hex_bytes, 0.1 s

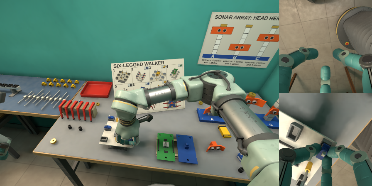R -43 525 336, -1 100 9, -13 9 -99, 8, tips 0 -17 146, 7 7 144, -7 7 144. L -352 321 161, 0 100 0, 97 0 23, 30, tips 0 23 147, 20 -11 147, -20 -11 147. Base. Head -13 38. Camera 603, 0 62 79, 100 0 0

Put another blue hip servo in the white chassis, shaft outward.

800800800800800800FFF8008008008087FE80C800800800800800800800800800C9F800800800800800800800800800800800800800800
